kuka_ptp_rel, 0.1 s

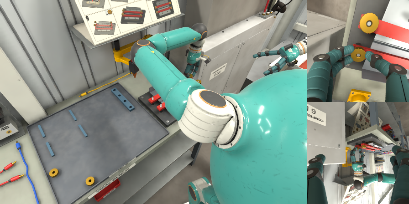R joints 13 59 27 119 110 -80 -138, 398 -284 151, 26 79 -56, -95 31 0, 126, tips 0 -75 146, 12 74 147, -12 74 147. L joints 104 40 -75 90 -92 87 -162, 512 28 72, 0 0 -100, -58 82 0, 20, tips 0 22 145, 12 -15 146, -12 -16 147. Torso joints 413. Base. Camera -146 431 683, 64 -20 -74, -29 -96 0

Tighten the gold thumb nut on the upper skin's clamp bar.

L: PTP_REL {A1 -0.04, A2 0.19, A3 -0.01, A4 0.29, A5 -0.16, A6 -0.10, A7 0.04}
L: GRIP(17.8)
L: SET_thumb({thumb_x 0.0, thumb_y 16.7, thumb_z 5.8})
L: SET_index({index_x 0.0, index_y -14.0, index_z 5.1})
L: SET_middle({middle_x 0.0, middle_y -15.0, middle_z 5.3})
